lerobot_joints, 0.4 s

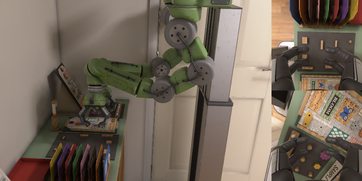R joints -11 -27 64 62 48 -125 26, 425 -115 31, -4 5 -100, 87 50 -1, 42, tips 18 -29 131, 18 29 130, -18 28 130, -18 -29 131. L joints -14 -32 76 63 106 142 -47, 425 185 104, 0 31 -95, 100 0 0, 37, tips 18 27 130, 18 -26 131, -18 -26 131, -18 26 131. Torso joints 732. Base. Camera 214 1317 727, 3 -93 -37, -100 -4 2
{"right_j1.pos": -11.2, "right_j2.pos": -27.0, "right_j3.pos": 64.3, "right_j4.pos": 61.6, "right_j5.pos": 47.5, "right_j6.pos": -125.4, "right_j7.pos": 25.8, "right_grip.pos": 33, "right_thumb_x.pos": 18.4, "right_thumb_y.pos": -29.1, "right_thumb_z.pos": 130.8, "right_index_x.pos": 18.4, "right_index_y.pos": 29.0, "right_index_z.pos": 130.5, "right_middle_x.pos": -18.4, "right_middle_y.pos": 28.0, "right_middle_z.pos": 130.0, "right_ring_x.pos": -18.4, "right_ring_y.pos": -28.5, "right_ring_z.pos": 130.5, "left_j1.pos": -14.5, "left_j2.pos": -32.4, "left_j3.pos": 76.1, "left_j4.pos": 62.6, "left_j5.pos": 106.4, "left_j6.pos": 141.7, "left_j7.pos": -46.7, "left_grip.pos": 29, "left_thumb_x.pos": 18.4, "left_thumb_y.pos": 26.6, "left_thumb_z.pos": 130.3, "left_index_x.pos": 18.4, "left_index_y.pos": -26.4, "left_index_z.pos": 130.5, "left_middle_x.pos": -18.4, "left_middle_y.pos": -26.4, "left_middle_z.pos": 130.7, "left_ring_x.pos": -18.4, "left_ring_y.pos": 26.4, "left_ring_z.pos": 130.6, "t1.pos": 731.6, "forward.pos": 0.0, "left.pos": 0.0, "turn_left.pos": 0.0}

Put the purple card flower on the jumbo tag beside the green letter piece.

{"right_j1.pos": -1.6, "right_j2.pos": -6.8, "right_j3.pos": 57.4, "right_j4.pos": 42.6, "right_j5.pos": 62.3, "right_j6.pos": -135.3, "right_j7.pos": 4.0, "right_grip.pos": 34, "right_thumb_x.pos": 18.4, "right_thumb_y.pos": -29.8, "right_thumb_z.pos": 130.7, "right_index_x.pos": 18.4, "right_index_y.pos": 29.2, "right_index_z.pos": 130.4, "right_middle_x.pos": -18.4, "right_middle_y.pos": 28.2, "right_middle_z.pos": 129.8, "right_ring_x.pos": -18.4, "right_ring_y.pos": -29.1, "right_ring_z.pos": 130.5, "left_j1.pos": -14.5, "left_j2.pos": -32.7, "left_j3.pos": 76.2, "left_j4.pos": 62.8, "left_j5.pos": 106.3, "left_j6.pos": 141.8, "left_j7.pos": -46.7, "left_grip.pos": 29, "left_thumb_x.pos": 18.4, "left_thumb_y.pos": 26.0, "left_thumb_z.pos": 130.2, "left_index_x.pos": 18.4, "left_index_y.pos": -26.7, "left_index_z.pos": 130.6, "left_middle_x.pos": -18.4, "left_middle_y.pos": -27.0, "left_middle_z.pos": 130.9, "left_ring_x.pos": -18.4, "left_ring_y.pos": 26.9, "left_ring_z.pos": 130.8, "t1.pos": 731.6, "forward.pos": 0.2, "left.pos": -0.1, "turn_left.pos": 0.0}
